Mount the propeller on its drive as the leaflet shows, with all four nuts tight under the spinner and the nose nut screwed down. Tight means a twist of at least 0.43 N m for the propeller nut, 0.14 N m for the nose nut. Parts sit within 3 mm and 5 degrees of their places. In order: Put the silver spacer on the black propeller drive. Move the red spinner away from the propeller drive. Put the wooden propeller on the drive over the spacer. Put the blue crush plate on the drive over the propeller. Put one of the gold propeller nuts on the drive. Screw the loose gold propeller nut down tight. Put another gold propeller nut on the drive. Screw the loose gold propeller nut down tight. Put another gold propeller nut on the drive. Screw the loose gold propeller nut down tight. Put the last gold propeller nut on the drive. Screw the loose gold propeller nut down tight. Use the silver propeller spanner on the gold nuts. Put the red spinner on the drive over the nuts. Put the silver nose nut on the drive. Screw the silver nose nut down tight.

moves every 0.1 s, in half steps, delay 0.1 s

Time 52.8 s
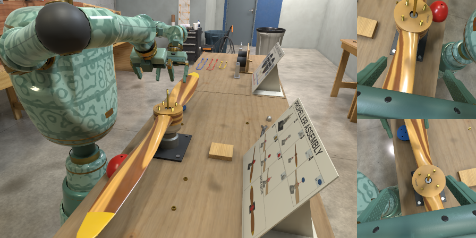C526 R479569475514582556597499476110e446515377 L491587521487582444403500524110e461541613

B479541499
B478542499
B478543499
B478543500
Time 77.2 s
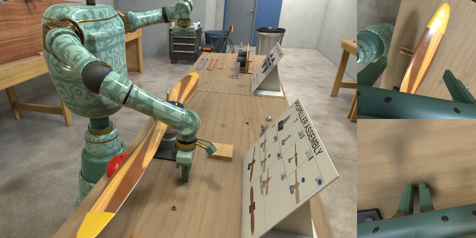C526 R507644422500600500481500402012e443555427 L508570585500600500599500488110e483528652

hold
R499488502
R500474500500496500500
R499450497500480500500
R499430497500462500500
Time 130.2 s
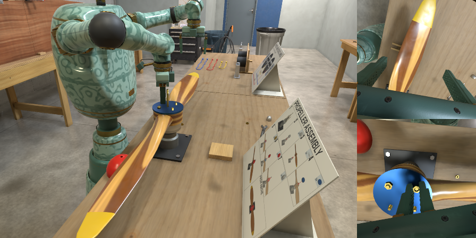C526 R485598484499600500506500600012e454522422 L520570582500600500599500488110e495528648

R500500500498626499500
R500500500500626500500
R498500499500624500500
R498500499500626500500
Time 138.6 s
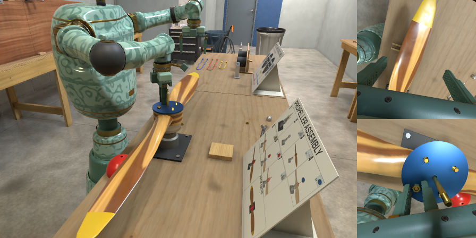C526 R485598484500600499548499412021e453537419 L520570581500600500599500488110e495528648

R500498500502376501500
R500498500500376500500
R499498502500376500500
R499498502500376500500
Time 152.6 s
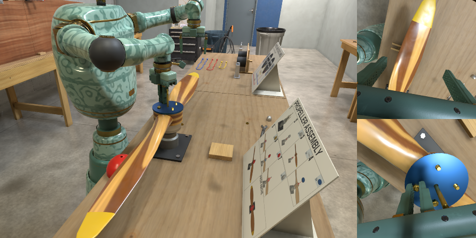C526 R485598484500600500559500419012e453536419 L520570582500600500599500488110e495528648

R498500499500614500500
R498500499499616502500
R498500499499616502500
R498500499500618500500
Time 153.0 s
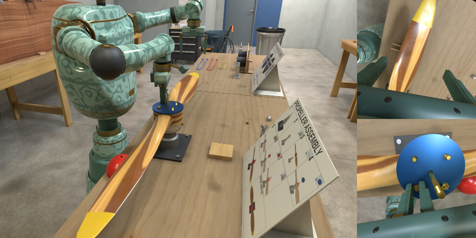C526 R486598484500600500480500402012e452542419 L520570582500600500599500488110e495528648

R498500499500616500500
R498500499500616500500
R497500501500616500500
R497500501500608500500
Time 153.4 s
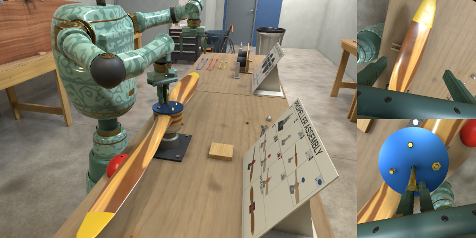C526 R486598484500600500414500449012e452548419 L520570582500600500599500488110e495528648

R497500501500570500500
R497500501500528500500
hold
hold
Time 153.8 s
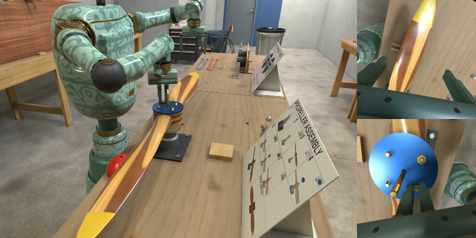C526 R486598484500600500401500488012e452552420 L520570581500600500599500488110e495528648

R497500501500502500514
R497500501500500500509
R500498500500500500500
R500498500
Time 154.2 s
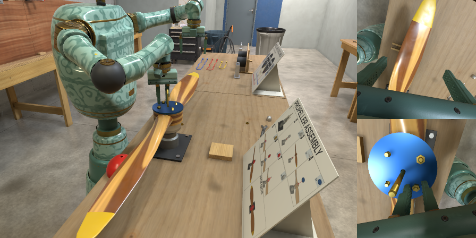C526 R485598484500600500401500488021e452552420 L520570581500600500599500488110e495528648

R500498500
R500492500
R500482500
R500462500
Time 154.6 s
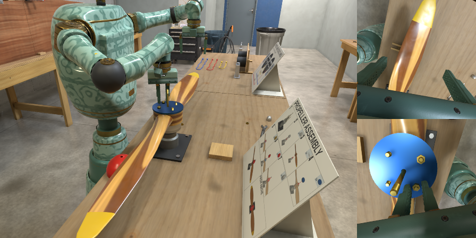C526 R485597484500600500401500488021e452552420 L520570581500600500599500488110e495528648

R501442498
R501420498
R498406495
R497406480
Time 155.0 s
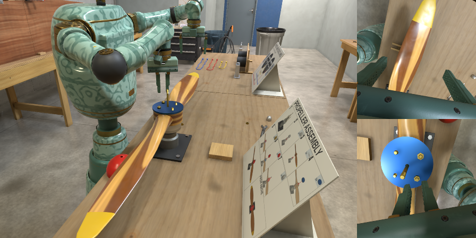C526 R486584483500600500401500488021e453545420 L520570581500600500599500488110e495528648

R498418460
R496444434
R497466408
R496488390
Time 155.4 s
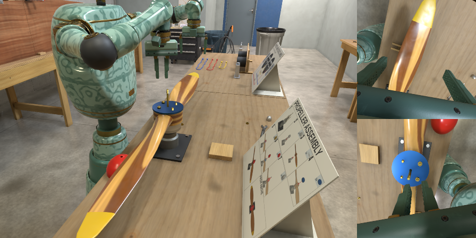C526 R485569473500600500401500488021e448534416 L520570582500600500599500488110e495528648

R494502380
R495508387
R494506405
R495504431
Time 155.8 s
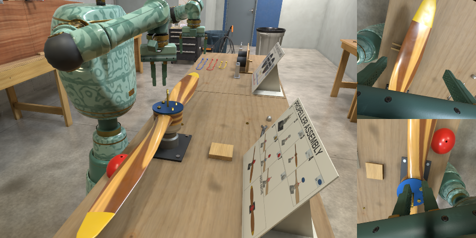C526 R484570450500600501401500488021e431533407 L520570581500600500599500488110e495528648

R498504455
R499502477
hold
R498500499
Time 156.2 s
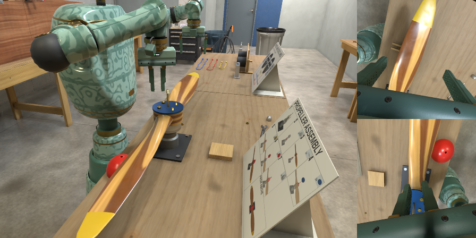C526 R484570441500600500401500488021e423533405 L520570581500600500599500488110e495528648

hold
hold
B503498496
B509494489
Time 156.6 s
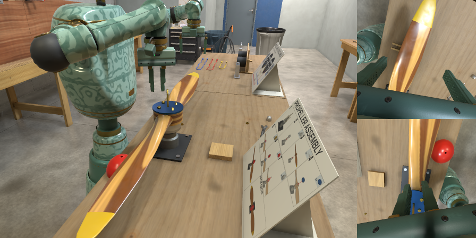C526 R484570441500600500401500488021e423533405 L520570581500600500599500488110e495528648

B515490482
B519487476
B523485471
B525484469
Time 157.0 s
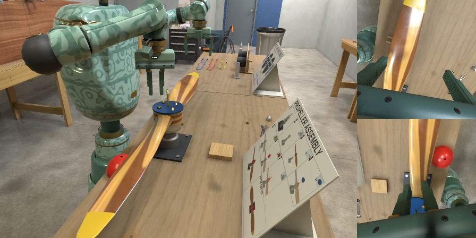C526 R483570431500600500400500494021e421533400 L527570569500600500598500482110e504528639

B525483468
B524483469
B521485473
B517489479
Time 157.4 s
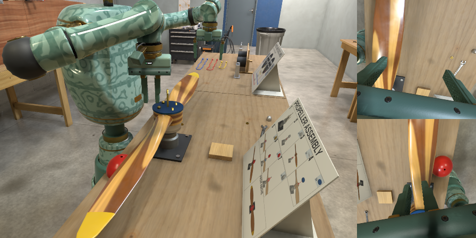C526 R481570416500600500400500503021e416533390 L537570549500600500596500473110e520528621

B511493487
B505497494
hold
hold
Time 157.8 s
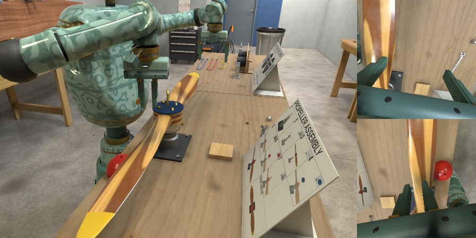C526 R480570410500600500400500506021e414533386 L540570542500600501595500470110e528528612

hold
hold
L508510498500498500460
L516522495500496500460
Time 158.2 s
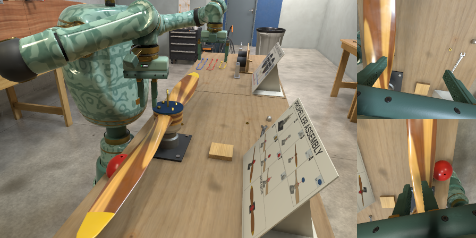C526 R480570410500600500400500506021e414533386 L540570542500600500596500470110e528528612

L532544488500494500460
L547560483500492500460
L559578481500488500466
L569588479499486497500
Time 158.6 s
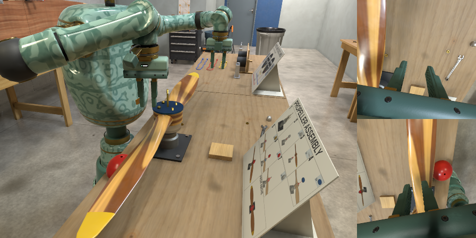C526 R480570410500600500400500506021e414533386 L548580539499600501597501475033e530532609

L572594479499484497500
L575596478498484499500
L576594476498486499500
L578592475499486497500
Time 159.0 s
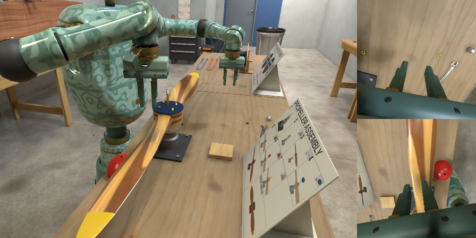C526 R480570410500600500400500506021e414533386 L563600535499600500599501486033e533541602

L577592474499484497500
L575590473499484497500
L567584476499488497500
L557572480499490497500
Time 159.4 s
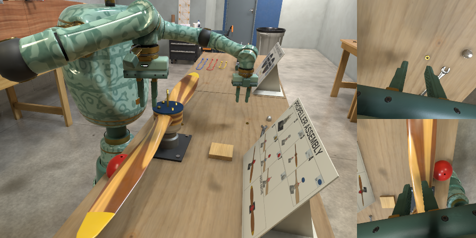C526 R480570410500600500400500506021e414533386 L578619529498600500600502497033e535551588

L541552484499492497500
L526532490500494496500
L513516493
hold
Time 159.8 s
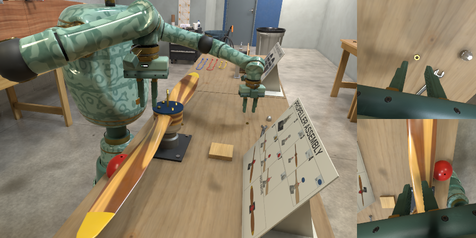C526 R480570410500600500400500506021e414533386 L586629526499600501600501502033e535557576

hold
L500498500500500500500
hold
hold
L499500502
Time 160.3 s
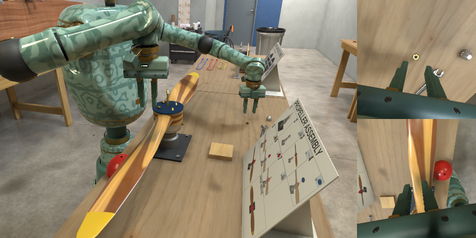C526 R480570410500600500400500506021e414533386 L586629526500600501600500502033e535557575

hold
L499506502500500500493
L500516500
L499530502
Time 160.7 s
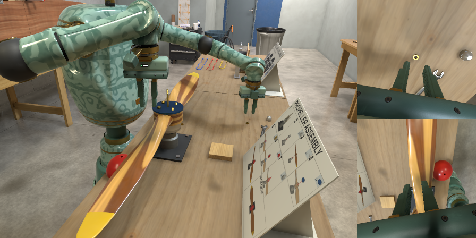C526 R480570410500600500400500506021e414533386 L586630526500600501600500502026e535558574

L499544502
L496550502
L496548502
L499538502
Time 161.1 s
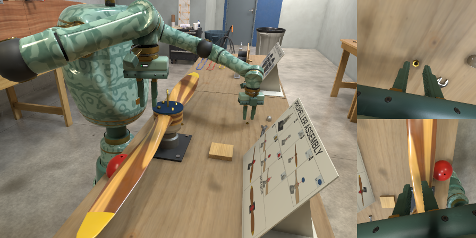C526 R480570410500600500400500506021e414533386 L586639527499600501600501502026e534562572

L500524500500498500500
L500510500
hold
L499500502
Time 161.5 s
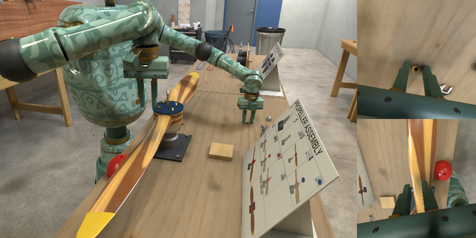C526 R480570410500600500400500506021e414533386 L586644527499600501600501503026e533565569

hold
L499500502500500500481
hold
hold
L500498500
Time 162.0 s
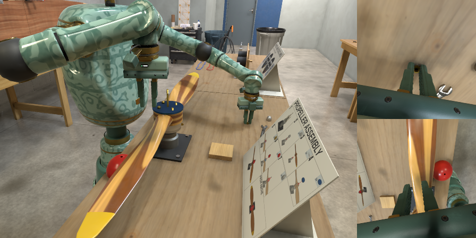C526 R480570410500600500400500506021e414533386 L586644527499600501600501503012e533565570

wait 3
L497490501
L494478499
L480460491498502499500
L462446481500504500500
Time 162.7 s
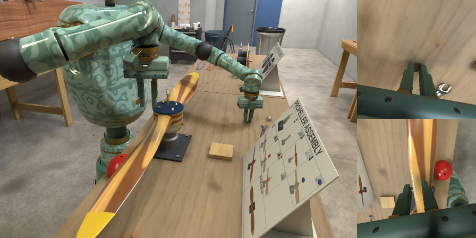C526 R480570410500600500400500506021e414533386 L585642527500600501600500503012e533564571

L437434469500508500500
L418432458499510502500
L403430448499512502500
L397432442501512503500
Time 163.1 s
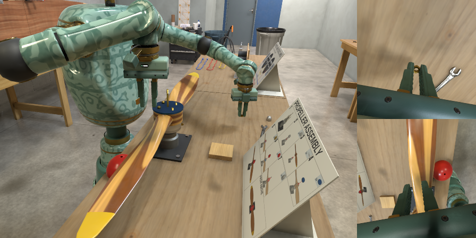C526 R480570410500600500400500506021e414533386 L574629521501600500600499498012e535558580

L395436443501512503500
L392438443501512503500
L391440445501512503500
L392440443502512501500
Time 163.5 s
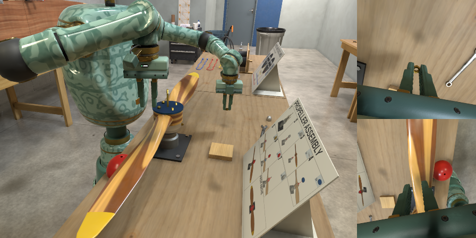C526 R480570410500600500400500506021e414533386 L553616509500600500599500489012e536553579

L389436440500512500500
L389432440499512502500
L389432440499512502500
L389434440501512503500
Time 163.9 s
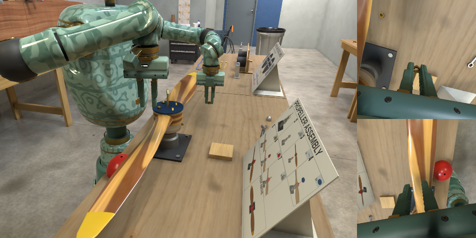C526 R480570410500600500400500506021e414533386 L528601496501600500598499480012e537547566

L393440442501512503500
L399446447500512500500
L414468456500512500500
L435494468499510502500
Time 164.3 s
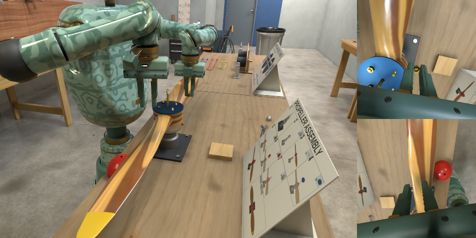C526 R480570410500600500400500506021e414533386 L509591486500600500596500473012e535542553

L459516479499508502500
L478530490
L490528497500502500500
L497518498
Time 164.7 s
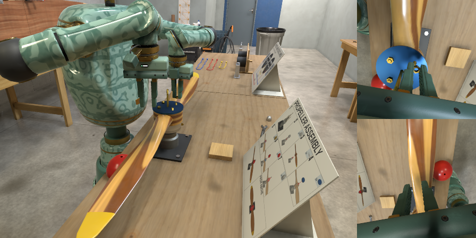C526 R480570410500600500400500506021e414533386 L499593481500600500595500468012e532544545

L498506499
hold
L499500502
hold
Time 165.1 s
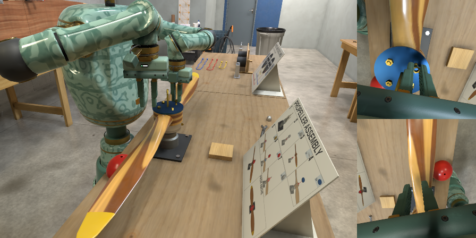C526 R480570410500600500400500506021e414533386 L499595480500600500594500467012e532546544

hold
L499500502500496500500
L497500501500492500500
L496502502500490500500
L496504502500488500500
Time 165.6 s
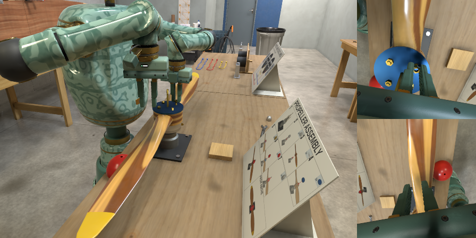C526 R480570410500600500400500506021e414533386 L498595481500600501596500471012e532546544

L499506502
L500506500500496500500
L500504500
L499504502
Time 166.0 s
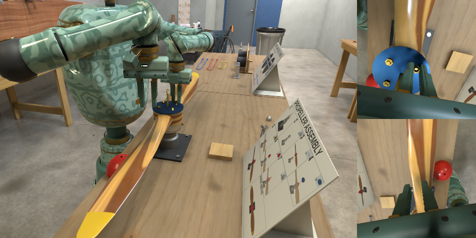C526 R480570410500600500400500506021e414533386 L498597481500600500597500475012e532547545

hold
hold
L499502502500550500500
L499502502500600500500
L499502502500624500500
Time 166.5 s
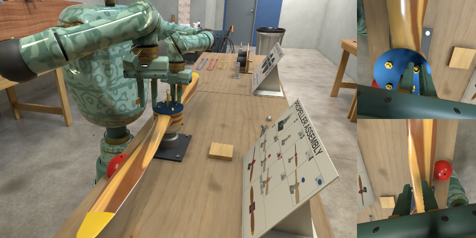C526 R480570410500600500400500506021e414533386 L498597481500600500589500454012e532546545

L499502502500624500500
L499502502500626500500
L498502503500626500500
L496502502500626500500
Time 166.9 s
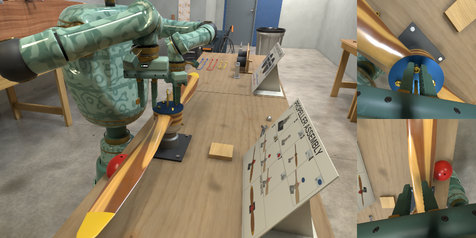C526 R480570410500600500400500506021e414533386 L499597480500600500520500402012e533539545

L496502502503626499500
L496502502503626499500
L496502502500626500500
L496502502500624500500
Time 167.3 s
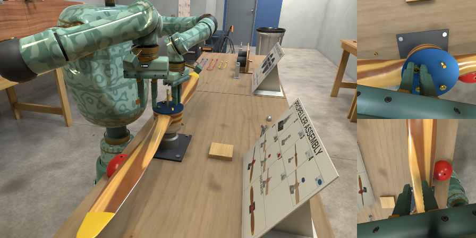C526 R480570410500600500400500506021e414533386 L499597480500600500436500423012e532531544

L496502502500626500500
L497502505502626501500
L497502505502626501500
L497502505500624500500
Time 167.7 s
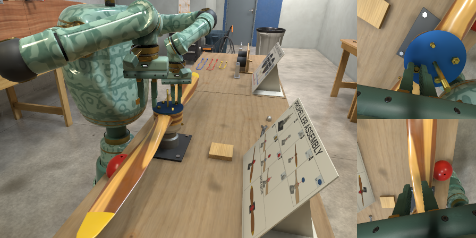C526 R480570410500600500400500506021e414533386 L498597480500600500400500501012e531526543

L497502505500628500500
L497502505500626500500
L499502506501626498500
L499502506501626498500
